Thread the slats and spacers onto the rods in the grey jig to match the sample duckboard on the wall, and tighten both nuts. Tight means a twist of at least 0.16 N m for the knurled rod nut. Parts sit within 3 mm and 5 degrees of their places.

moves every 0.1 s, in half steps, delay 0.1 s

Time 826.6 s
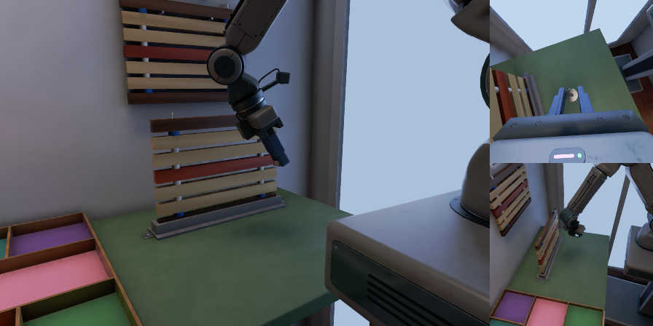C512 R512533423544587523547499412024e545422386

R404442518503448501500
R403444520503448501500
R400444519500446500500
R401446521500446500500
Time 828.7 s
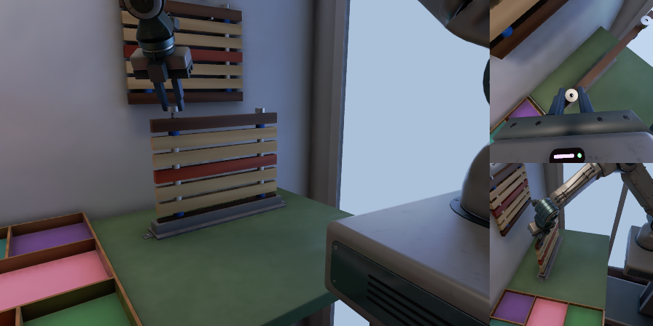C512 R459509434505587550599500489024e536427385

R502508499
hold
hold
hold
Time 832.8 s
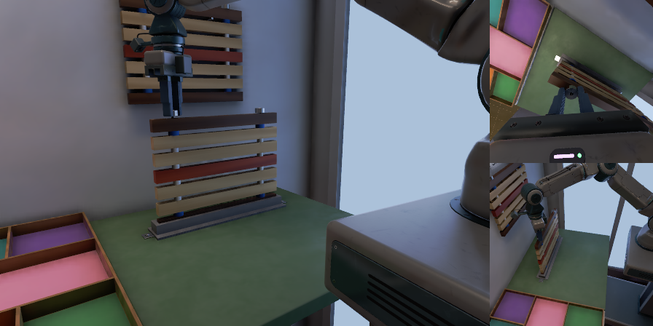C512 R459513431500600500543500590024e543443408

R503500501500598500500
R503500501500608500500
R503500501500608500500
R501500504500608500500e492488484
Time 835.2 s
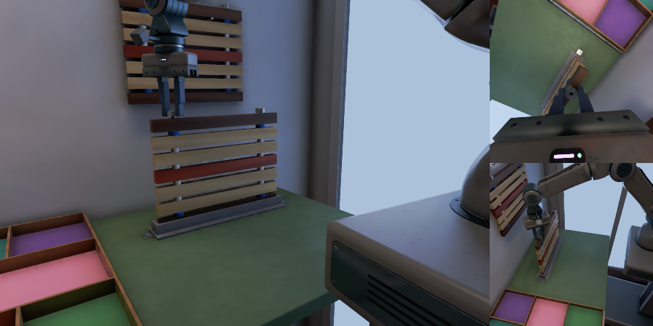C512 R459513431500600500420500561024e528430381

R500500500500606500500
R502500499500608500500
R500500500500608500500
R500500500500608500500
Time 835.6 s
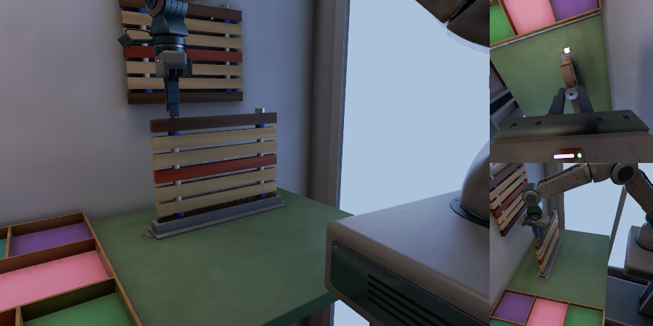C512 R459513431500600500479500598024e525431377

R500500500500606500500
R500500500500606500500
R501498502500582500500
R501498502500540500500
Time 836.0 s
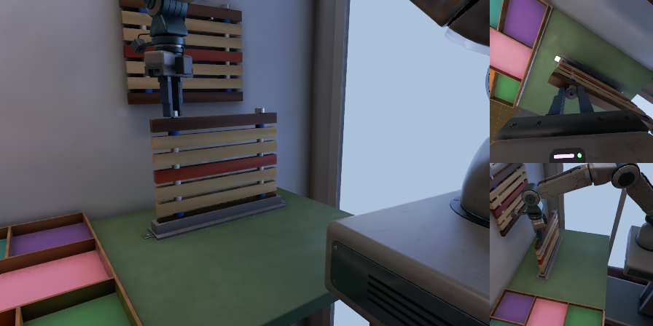C512 R459513431500600500550500587024e521431373

hold
hold
R502498499500500500514
hold
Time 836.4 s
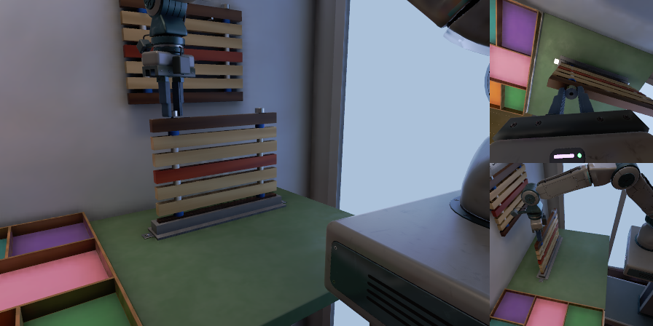C512 R459513431500600500554500584038e521432373

hold
hold
R500502500500492500500
R500502500500456500500e511496513
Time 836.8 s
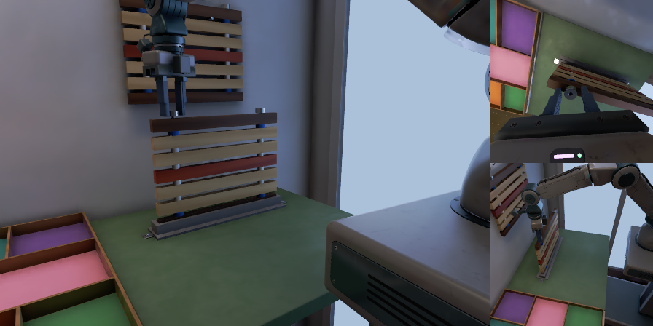C512 R459513431500600500548500587038e521431373

R500500500500416500500
R501498502500396500500
R500500500500392500500
R502500499500392500500
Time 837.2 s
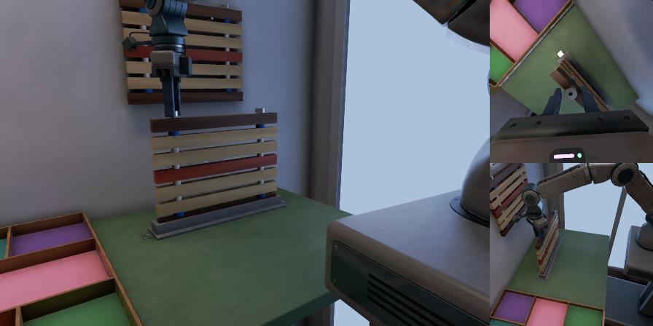C512 R459513431500600500484500599038e524431377

R502500499500394500500
R500500500500394500500
R500500500500394500500
R501500502498392501500
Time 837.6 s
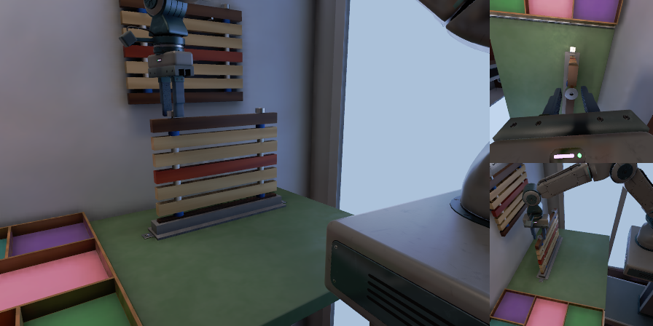C512 R459513431500600500418500557038e528430381

R500498500498392501500
R500500500500394500500
R500500500500394500500
R500500500500394500500
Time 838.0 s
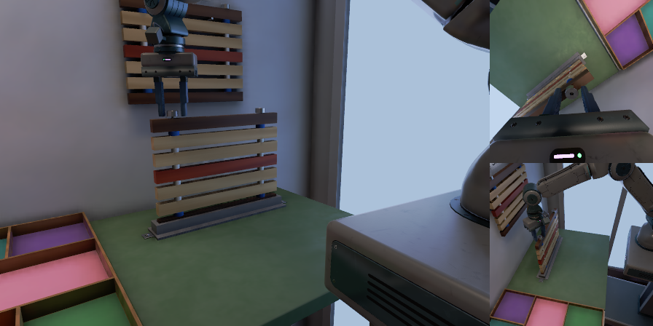C512 R459513431500600500402500479038e531431385

R500500500500394500500
R500500500500392500500
R500500500500392500500
R500500500500394500500e517508528
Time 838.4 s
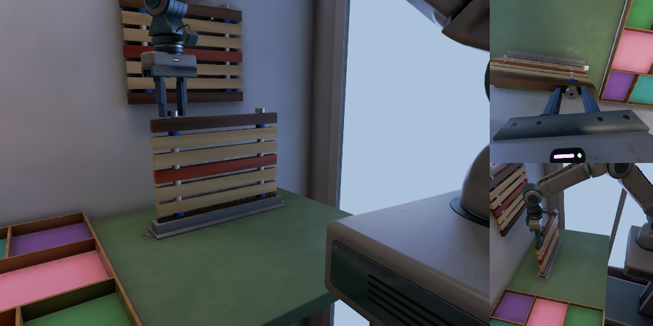C512 R459513431500600500456500410038e533431389

R502500499500394500500
R503500501500394500500
R500500500500392500500
R500500500500392500500
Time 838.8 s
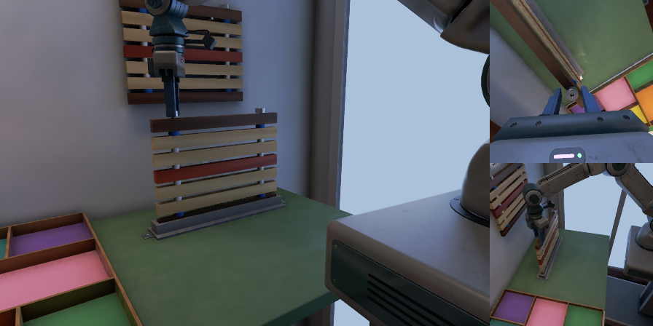C512 R459513431500600500525500403038e537433395

R501500502500394500500
R503500501500394500500
R500500500500394500500
R499500498500394500500
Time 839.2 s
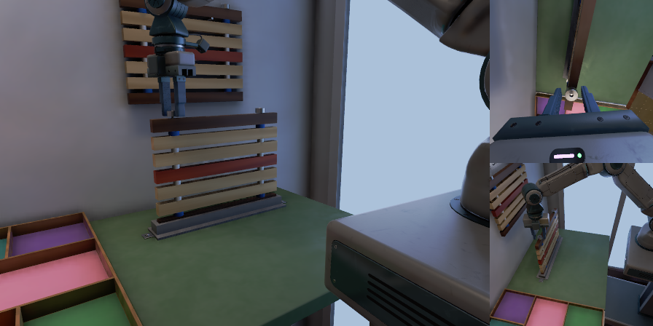C512 R459513431500600500587500451038e539436399

R500500500500392500500
R502500499500392500500
R500500500500394500500
R500500500500394500500e512520525
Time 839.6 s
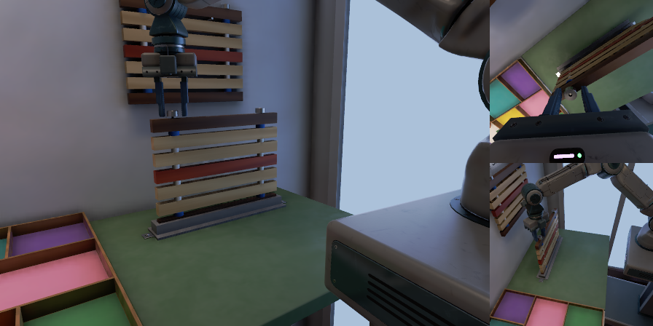C512 R459513431500600500592500539038e541439404

R500500500500394500500
R500500500500392500500
R500500500500400500500
R500500500500438500500
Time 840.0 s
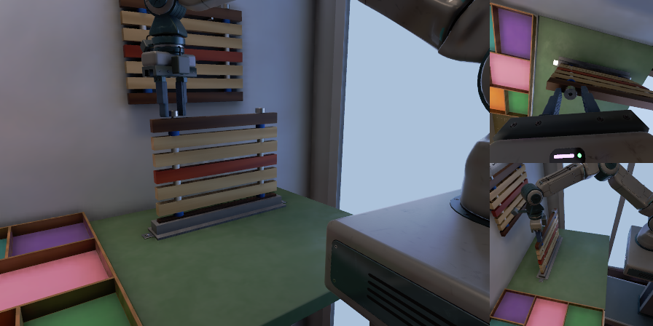C512 R459513431500600500541500591038e543443408

hold
hold
hold
hold
hold
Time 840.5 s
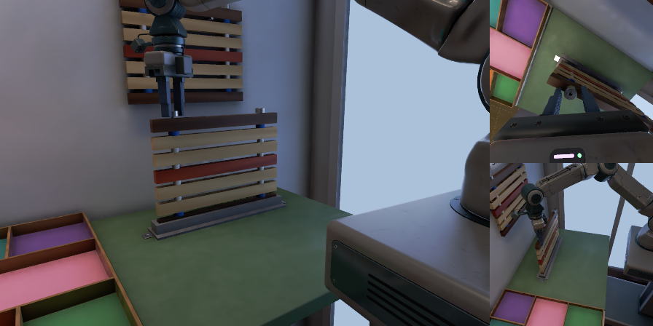C512 R459513431500600500538500592038e543443409

hold
R500500500500500500462
hold
hold
hold
